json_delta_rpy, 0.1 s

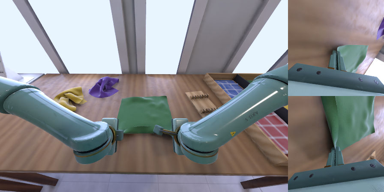R 438 -127 24, 53 0 -85, 85 0 53, 2. L 437 118 27, 52 0 -85, 85 0 52, 2. Base. Head 0 42. Camera 228 0 432, 74 0 -67, 0 -100 0

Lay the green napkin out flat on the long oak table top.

{"right": {"position": {"x": 0.2, "y": -0.5, "z": -0.2}, "grip": 0.00}, "left": {"position": {"x": -0.6, "y": -0.1, "z": 0.4}, "rotation": {"roll": 0.0, "pitch": -0.2, "yaw": 0.0}, "grip": 0.00}}
